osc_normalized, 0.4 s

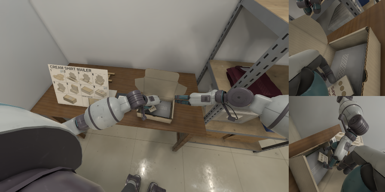R 554 -95 191, 52 30 -80, -37 92 11, 115, tips 22 -10 153, 30 125 155, 6 125 154. L 519 120 56, 20 17 -96, -74 67 -4, 24, tips 23 -27 137, 24 -88 138, 8 -56 79. Base. Camera 104 24 755, 56 20 -80, 33 -94 0

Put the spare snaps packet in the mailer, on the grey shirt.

[0.000, 0.000, 0.000, 0.000, 0.000, 0.000, -0.92, 0.000, 0.000, 0.000, 0.000, 0.000, 0.000, 0.000, 0.000, 0.000, -0.003, 0.001, -0.028, 0.000, 0.000, 0.000, 0.57, -0.009, 0.108, 0.047, -0.015, -0.106, 0.055, 0.000, 0.000, 0.000, 0.000, 0.000, 0.000]
